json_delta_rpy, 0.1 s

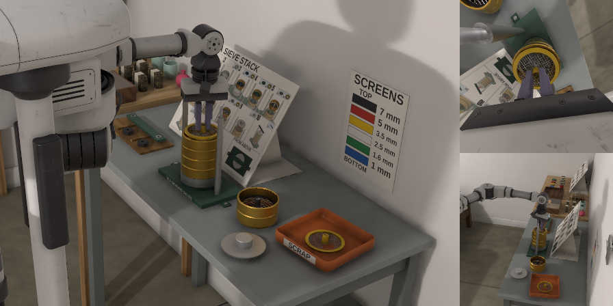R 743 335 176, -1 0 -100, -93 37 1, 13. Base. Camera -233 -1020 959, 55 70 -46, 80 -60 5

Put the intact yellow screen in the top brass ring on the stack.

{"arm": {"position": {"x": 0.5, "y": 0.2, "z": -3.3}, "grip": 0.06}}
